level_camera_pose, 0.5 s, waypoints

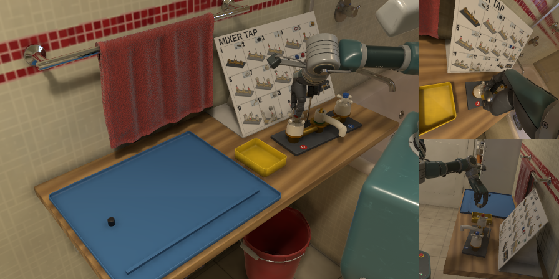R 238 553 938, 0 100 -1, 6 1 100, 20, tips 15 28 125, 24 63 126, 6 64 125, -10 42 56, -22 41 51. Base. Camera 698, 0 57 82, 100 -1 0
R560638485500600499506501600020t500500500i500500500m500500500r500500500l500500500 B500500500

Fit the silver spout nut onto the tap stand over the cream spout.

R580639505500600500504500600005t501513496i500493498m500495498r500499500
